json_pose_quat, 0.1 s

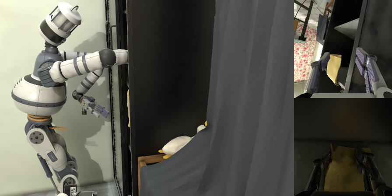R 700 -156 964, 81 2 -59, 3 -100 1, 62. L 279 43 729, 56 -74 -38, 72 66 -22, 70. Camera 113 -1760 1406, 23 92 -31, 97 -25 -1
{"right": {"position": [0.700, -0.156, 0.964], "rotation": [0.003, -0.891, -0.015, -0.453], "gripper": 0.062}, "left": {"position": [0.279, 0.043, 0.729], "rotation": [0.466, 0.276, 0.783, -0.306], "gripper": 0.070}}

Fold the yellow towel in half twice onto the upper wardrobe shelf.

{"right": {"position": [0.698, -0.156, 0.974], "rotation": [0.006, -0.893, -0.013, -0.451], "gripper": 0.066}}
